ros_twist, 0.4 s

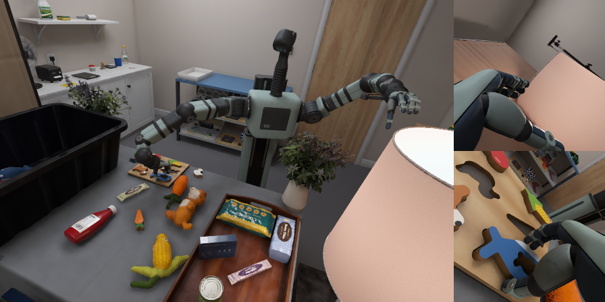R 299 -560 31, -2 7 -100, -85 52 6, 58, tips 13 3 104, 20 74 105, 6 75 105, -8 33 55. L 638 197 539, 69 -29 -66, -61 25 -75, 81, tips 13 10 103, 18 -89 104, 3 -89 105, -11 -90 102. Base. Camera 1247 -355 758, -86 9 -51, 5 99 9

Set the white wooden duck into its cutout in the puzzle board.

right_twist: {linear: {x: -0.002, y: 0.006, z: 0.083}, angular: {x: 0.00, y: 0.00, z: -0.07}}
right_gripper: {position: 0.057}
right_thumb: {thumb_x: 0.001, thumb_y: 0.008, thumb_z: 0.000}
right_index: {index_x: 0.000, index_y: -0.005, index_z: 0.001}
right_middle: {middle_x: 0.000, middle_y: -0.003, middle_z: 0.000}
right_ring: {ring_x: 0.000, ring_y: 0.000, ring_z: 0.000}
left_twist: {linear: {x: 0.000, y: 0.000, z: 0.000}, angular: {x: 0.00, y: 0.00, z: 0.00}}
left_gripper: {position: 0.081}
left_thumb: {thumb_x: 0.000, thumb_y: 0.000, thumb_z: 0.000}
left_index: {index_x: 0.000, index_y: 0.000, index_z: 0.000}
left_middle: {middle_x: 0.000, middle_y: 0.000, middle_z: 0.000}
left_ring: {ring_x: 0.000, ring_y: 0.000, ring_z: 0.000}
cmd_vel: {linear: {x: 0.000, y: 0.000}, angular: {z: 0.000}}
